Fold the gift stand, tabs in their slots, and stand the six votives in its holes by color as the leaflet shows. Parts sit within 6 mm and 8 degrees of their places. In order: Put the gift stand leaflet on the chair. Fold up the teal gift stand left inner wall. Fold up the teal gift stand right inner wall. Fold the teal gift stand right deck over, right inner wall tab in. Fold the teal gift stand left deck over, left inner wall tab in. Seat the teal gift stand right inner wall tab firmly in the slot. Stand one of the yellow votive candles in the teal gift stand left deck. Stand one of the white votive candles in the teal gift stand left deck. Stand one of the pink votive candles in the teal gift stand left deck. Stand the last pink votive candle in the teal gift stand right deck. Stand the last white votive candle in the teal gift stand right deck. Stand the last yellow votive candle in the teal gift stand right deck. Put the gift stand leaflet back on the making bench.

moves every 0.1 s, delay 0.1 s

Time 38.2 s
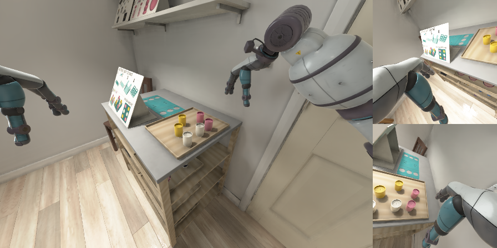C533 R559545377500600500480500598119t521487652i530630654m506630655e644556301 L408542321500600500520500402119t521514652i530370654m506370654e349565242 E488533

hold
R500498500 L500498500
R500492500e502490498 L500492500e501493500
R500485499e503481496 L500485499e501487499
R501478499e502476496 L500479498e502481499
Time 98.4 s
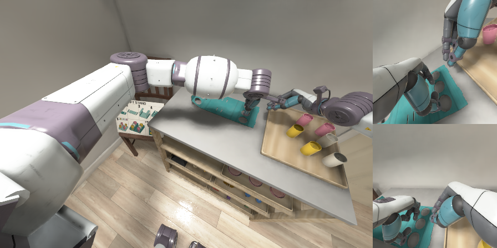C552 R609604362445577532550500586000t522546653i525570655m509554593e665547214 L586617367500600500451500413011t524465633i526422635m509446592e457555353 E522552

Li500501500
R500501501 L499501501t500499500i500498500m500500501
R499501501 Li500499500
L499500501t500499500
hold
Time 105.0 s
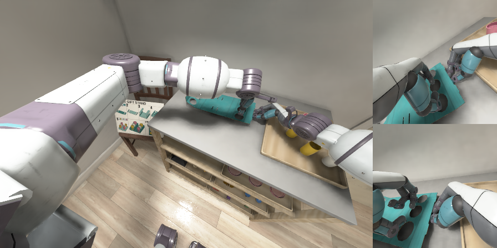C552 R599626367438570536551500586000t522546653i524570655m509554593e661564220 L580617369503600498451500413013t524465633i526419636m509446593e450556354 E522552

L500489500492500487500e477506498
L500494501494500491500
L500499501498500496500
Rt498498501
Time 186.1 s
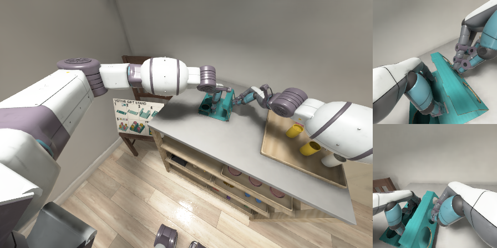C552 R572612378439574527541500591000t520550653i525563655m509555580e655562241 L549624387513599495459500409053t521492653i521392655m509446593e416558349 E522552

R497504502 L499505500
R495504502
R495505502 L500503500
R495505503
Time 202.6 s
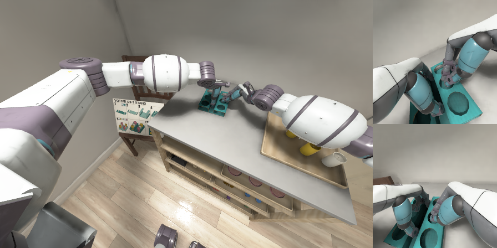C552 R561618390439575526540500592000t521547654i525563655m509554593e646567255 L549624396513599494460500408053t522492654i521392654m509446593e418558349 E522552

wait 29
R503490498499499498500t500503499i499502501 L500492499500499500500e499494501
R509479494498499496500t500504499i499501500 L499482499e499489502
R520473486496502494500t500501499i499503500 L496469500500499500500e496483502
R529475478494506493500t501496500i499509501 L490463502t499502500i500498500
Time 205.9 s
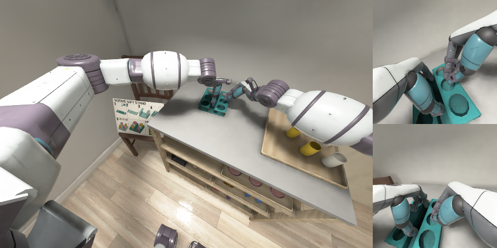C552 R566611387443579524541501591000t521549654i525567655m509554593e649560253 L548617395513599494461500408053t522492654i521392654m509446593e417553349 E522552

R534474475494507492500t501492500i499509500 L477465504497499502500t499506500i500495500
R534475474493507491500t500489500i499510499e515472481 L463473507494498504500t500509500i501491500
R535477473493507491500t500489500i499509499e514472480 L454478509493497504500
R536480473493507492500t500489500i499510500e514475477 L451479509493497504500
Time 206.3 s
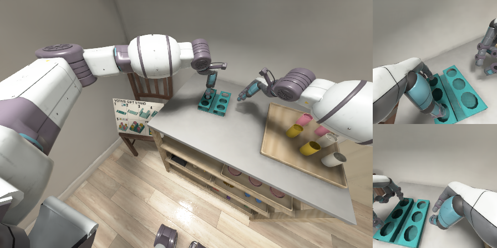C552 R581601376456587523551503586008t521538653i523578655m509554593e656549244 L534604398510599489464493407066t522501654i522383655m509446593e407546347 E522552

R538486471492508491500t500489500i499511500 L450482508493498504500i500499500
R539490470492509490500t500489500i499511500 L449484508493498504500e469488487
R539496471492508490500t500489500i499511500 L449489508493498504500e472489487
R539500473492508491500t500489500i499511500 L448492508493498504500e472489486
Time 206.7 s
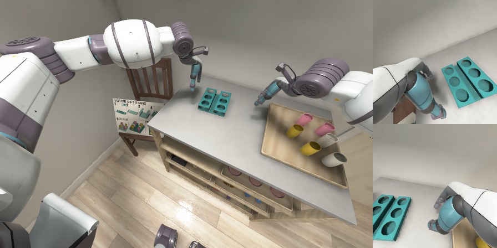C552 R598597363470594518562504578029t521524654i522592655m509554593e661542234 L512597401505598479468482407068t522502654i522382654m509446593e394541342 E522552

R540501473492508491500t500489500i499510500 L448497509493498504500
R541502471492508490500t500489500i499510500 L448501510493498504500
R541504471492508490500t500489500i500510500 L447503510494498504500
R540505471492508491500t500489500i500511500e505492483 L445504510494498504500e476496483
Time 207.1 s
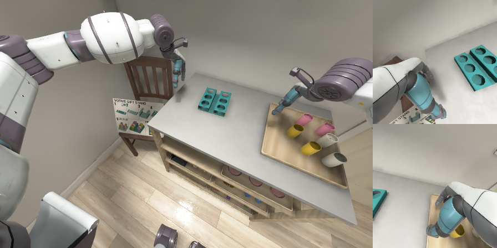C552 R614598352483598512570503571047t521512654i521604655m509554593e663540227 L492596404501596471471473408068t522502654i522382654m509446593e385539337 E522552

R537503471492508491500t500489500i500511500e504491484 L445505510494498503500e479496485
R536501472492508491500t500491500i500508500 L448504510495498503500e481497486
R531501476493507492500 L457504508496498503500
R525501482495505494500 L469503506497499503500
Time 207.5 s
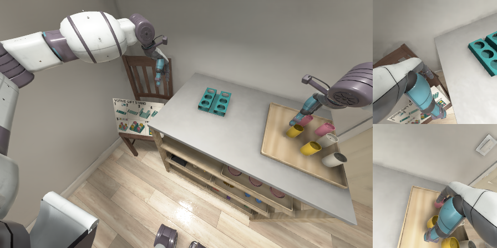C552 R632598338497600502579501561067t521498654i521618655m509554593e665536217 L467598408498593463476464410068t522502654i522382654m509446593e374538329 E522552

R514501491497503496500 L484501503
R505501497 L495501501499499501500
hold
L500500501
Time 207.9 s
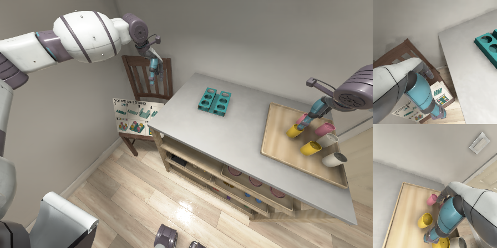C552 R636599336500600500581500559068t521498654i521618655m509554593e665536216 L462598408497592461477462410068t522502654i522382654m509446593e372538328 E522552

hold
Rt500499500i501502500m499500506
Rt500495499i504506499m499504524
Rt500491499i507509499m497529550
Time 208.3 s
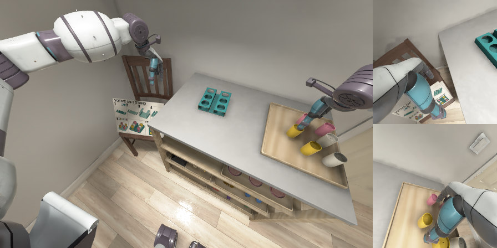C552 R636599336501600499581500559071t521496653i523620655m508554603e665536216 L462598409497592461477462410068t522502654i522382654m509446593e373538328 E522552

Rt500490499i507508500m497566552
Ri505506499m499562532
Rm501539508
Rm501519500
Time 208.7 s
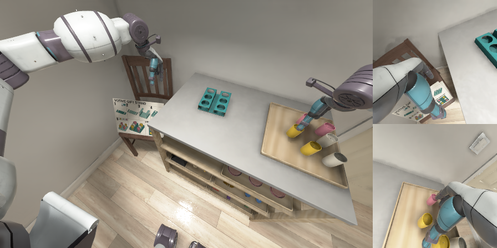C552 R636599336501600499581500559117t521487652i530627654m506620655e665536216 L462598409497592462477462410068t522502654i522382654m509446593e373538328 E522552

Ri500503499
hold
hold
hold
hold
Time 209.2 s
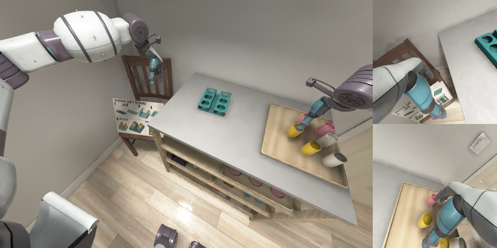C552 R636599336501600499581500559119t521487652i530629654m506630655e665536216 L462598409497592462477462410068t522502654i522382654m509446593e373538328 E522552

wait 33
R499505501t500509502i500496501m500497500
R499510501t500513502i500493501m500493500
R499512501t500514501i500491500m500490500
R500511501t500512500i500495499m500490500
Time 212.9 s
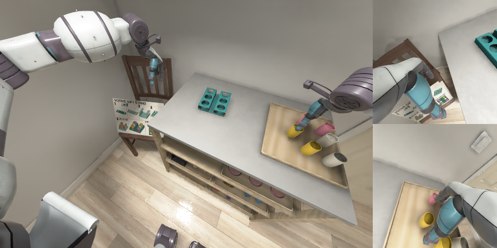C552 R635602336501600499581500559101t521499654i530619657m506623655e665537217 L462598409497592462477462410068t522502654i522382654m509446593e373538328 E522552

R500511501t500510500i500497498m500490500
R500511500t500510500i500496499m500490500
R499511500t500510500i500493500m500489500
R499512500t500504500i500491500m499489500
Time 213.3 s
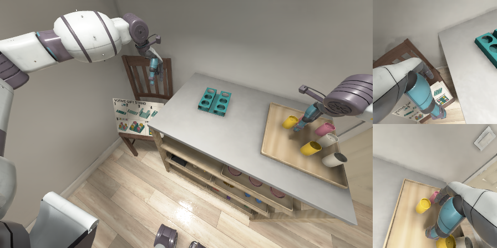C552 R635607336501600499581500559078t521512653i530612655m506610655e665539217 L462598409497592462477462410068t522502654i522382654m509446593e373538328 E522552

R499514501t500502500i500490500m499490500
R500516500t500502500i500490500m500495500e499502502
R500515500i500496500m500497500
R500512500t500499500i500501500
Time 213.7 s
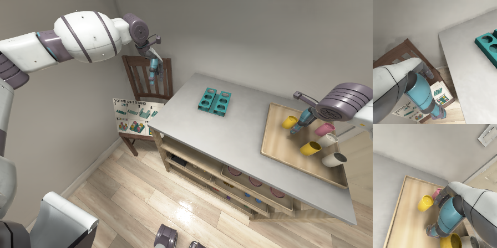C552 R635613336501600499581500559066t521515653i530601655m506601655e665541218 L463599409497592462477462410068t522502654i522382654m509446593e373538328 E522552

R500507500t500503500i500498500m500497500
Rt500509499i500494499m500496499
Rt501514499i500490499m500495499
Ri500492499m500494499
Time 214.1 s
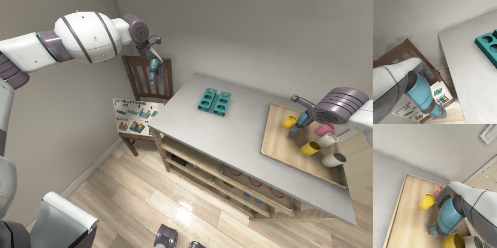C552 R635615336501600499581500559052t522523653i529595654m506596654e665542218 L463599409497592462477462410068t522502654i522382654m509446593e373538328 E522552

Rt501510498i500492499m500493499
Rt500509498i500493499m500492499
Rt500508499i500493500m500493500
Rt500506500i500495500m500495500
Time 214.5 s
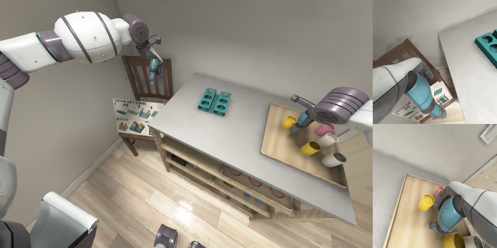C552 R635615336501600499581500559033t522534651i529587653m506588653e665542218 L462599409497592462477462410068t522502654i522382654m509446593e373538328 E522552

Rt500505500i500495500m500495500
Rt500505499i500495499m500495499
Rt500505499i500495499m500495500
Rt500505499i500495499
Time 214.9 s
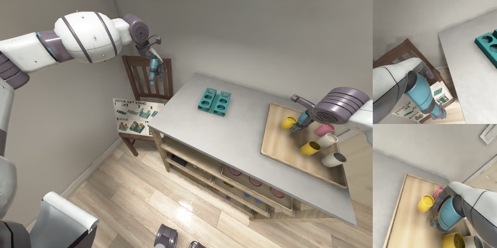C552 R635615336501600500581500559018t523541650i529579653m506581653e665542218 L462599409497592462477462410068t522502654i522382654m509446593e373538328 E522552

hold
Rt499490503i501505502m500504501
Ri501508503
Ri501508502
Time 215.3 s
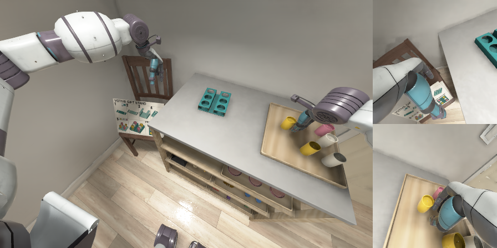C552 R635615336501600500581500559026t522536653i530582654m506582654e665542218 L462599409497592462477462410068t522502654i522382654m509446593e373538328 E522552

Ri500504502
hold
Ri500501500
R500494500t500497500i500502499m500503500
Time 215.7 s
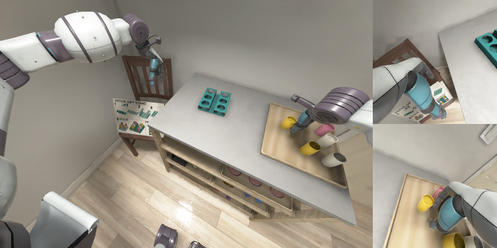C552 R635615336501600500581500559032t522533653i530586656m506583654e665542218 L462599409497592462477462410068t522502654i522382654m509446593e373538328 E522552

R501483500t500493500i500506499m500507500
R500476503t500490500i500508499m500509500
R498478508t500489500i500508499m500510500
R497485516t500489500i500508500m500510500
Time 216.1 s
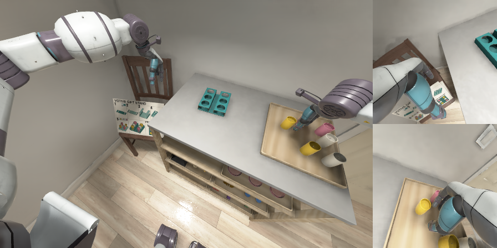C552 R635607338501600500581500559050t521523653i530594654m506593654e665540219 L463599409497592462477462410068t522502654i522382654m509446593e373538329 E522552

R497493526t500491500i500508500m500509500 L500501500
R497502527t500501500i500499500m500500501
R498509520t500499500i499500500m500500501
R499514510t500501500i500499500m500499500
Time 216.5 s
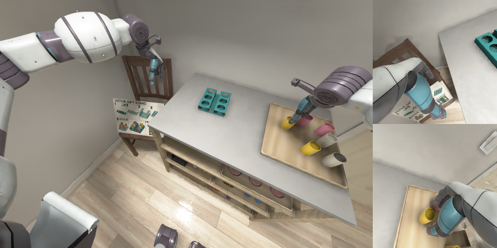C552 R634606347500600499581500559061t521518653i530599655m506599655e663539226 L462599409497592461477462410068t522502654i522382654m509446593e373538328 E522552

R500519503t500499500e498504506
R500520500
R500516501
R500510501
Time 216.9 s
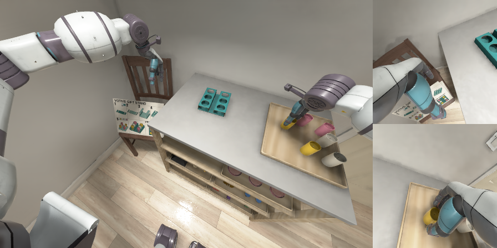C552 R634614349501600499581500559062t521517653i530599655m506599655e662542230 L462599409497592462477462410068t522502654i522382654m509446593e373538328 E522552

R500505500
hold
hold
Rt500504500i500496500m500496500
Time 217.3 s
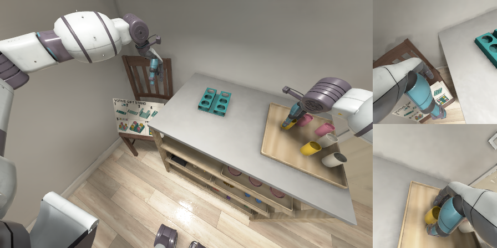C552 R634616349501600499581500559062t521517653i530599655m506599655e662543230 L462599409497592462477462410068t522502654i522382654m509446593e373538328 E522552

Rt500507500i500493500m500493500
Rt500510500i500490500m500490500
Rt500511500i500490500m500490500
Rt500509500i500495500m500495500
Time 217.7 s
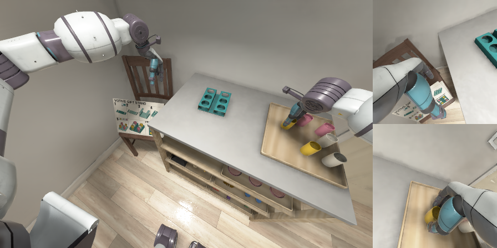C552 R634616349501600499581500559041t521527653i530588655m506589655e662543230 L462599409497592461477462410068t522502654i522382654m509446593e373538328 E522552

Rt500503500i500495500m500500499
Rt500501499i500498499m500498499
Rt500506498i500495499m500496499
Rt501508498i500495498
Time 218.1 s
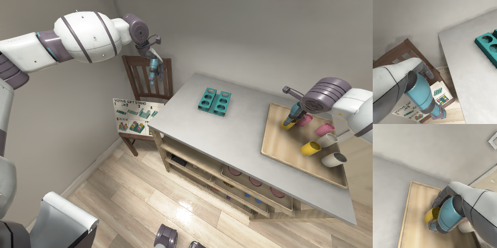C552 R634616349501600499581500559038t521528653i530586654m506587654e662543230 L462599409497592462477462410068t522502654i522382654m509446593e373538328 E522552

Ri500495499
Rt500509498i500494499m500496499
hold
Rt500508499
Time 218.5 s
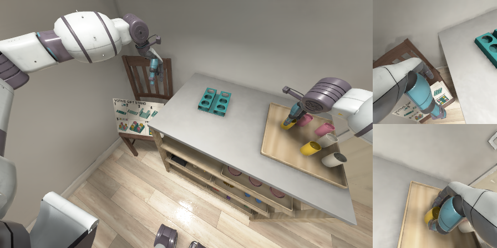C552 R634616349501600499581500559036t521529653i530585654m505587654e662543230 L462599409497592462477462410068t522502654i522382654m509446593e373538328 E522552

hold
hold
R500489500
R500477501
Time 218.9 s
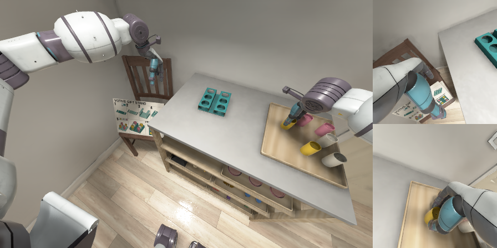C552 R634614349501600499581500559036t521529653i530585654m505586654e662542230 L462599409497592461477462410068t522502654i522382654m509446593e373538328 E522552

R499462502t501510498i499495499
R493456504
R478465510t501511498i499494499m501496499
R461482515t501512497i500493498m501495499e490492531
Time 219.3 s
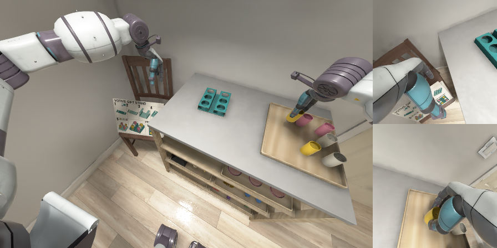C552 R632599351500600500581500559036t521529653i530585654m505586654e662538230 L462599409497592462477462410068t522502654i522382654m509446593e373538328 E522552

R452494518499501500500t501513497i500492498e486496539
R450498520e484499540
R449498520e480500543
R449497518e479500541
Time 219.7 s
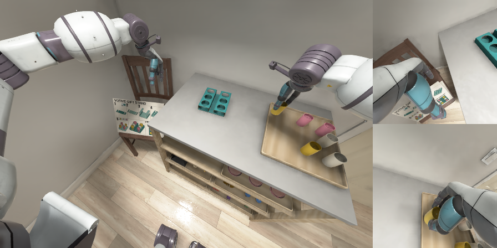C552 R608596359500600499581500558036t521529653i530585654m506586654e654536250 L462599409497592461477462410068t522502654i522382654m509446593e373538328 E522552

R450499517e478501539
R451501518e476501539
R451501518
R452499517500501500500
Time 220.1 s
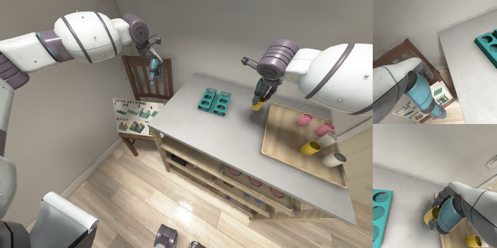C552 R587596367500600499581500558036t521529653i530585654m506586654e644536267 L462599409497592461477462410068t522502654i522382654m509446593e373538328 E522552

R452498516
R452498516
R451499518
R450500519
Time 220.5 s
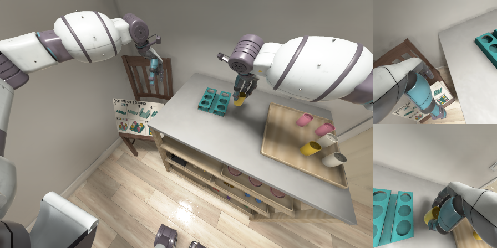C552 R569596373500600499582500557036t521529653i530585654m506586654e634537279 L462599409497592461477462410068t522502654i522382654m509446593e373538328 E522552

R450502518
R450502518
R450504517501501500500e458488530
R452506515e460486526
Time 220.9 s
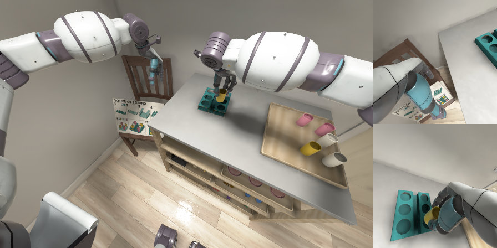C552 R547597381500600499582500557036t521529653i530585654m506586654e617538293 L462599409497592461477462410068t522502654i522382654m509446593e373538328 E522552

R461508513
R472512509
R487508505
hold
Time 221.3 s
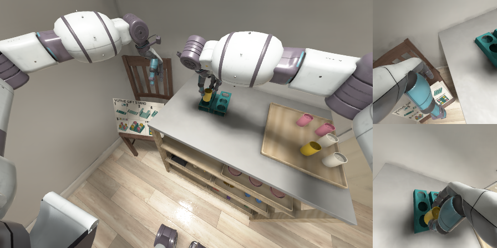C552 R532601386501600499583500556036t521529653i530585654m506586654e602535303 L463599409497592461477462410068t522502654i522382654m509446593e373538328 E522552

R501499500
hold
hold
R499500500
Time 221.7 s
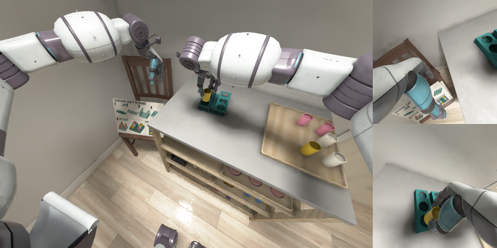C552 R531601387500600500583500556036t521529653i530585654m506586654e601536303 L462599409497592462477462410068t522502654i522382654m509446593e373538328 E522552

R499500500
hold
hold
R500508501
R500517502
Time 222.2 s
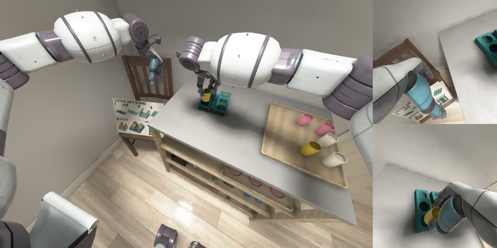C552 R531601386500600500583500556036t521529653i530585654m506586654e601536303 L462599409497592462477462410068t522502654i522382654m509446593e373538328 E522552

R501519502
R501514502
R501514501
R501515501
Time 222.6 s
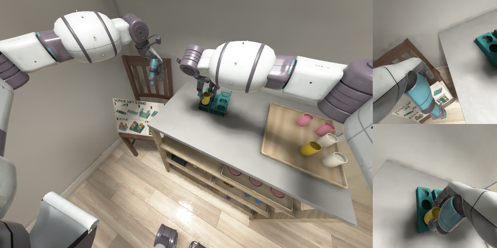C552 R531609387500600500582500557036t521529653i530585654m506586654e600540303 L462599409497592461477462410068t522502654i522382654m509446593e373538328 E522552

R502515501
R501513501
R500509500
R500504499
